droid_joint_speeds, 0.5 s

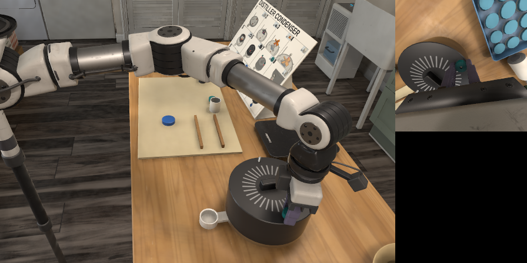R joints -12 96 92 70 83 91 138, 818 -247 109, 0 0 -100, -28 -96 0, 25. Torso joints 687. Base. Camera 560 -615 632, 12 77 -63, 99 -12 5

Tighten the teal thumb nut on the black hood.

[0.00, 0.00, 0.00, -0.01, 0.00, 0.00, 0.01, 0.65, 0.000, 0.000, 0.000, 0.000]
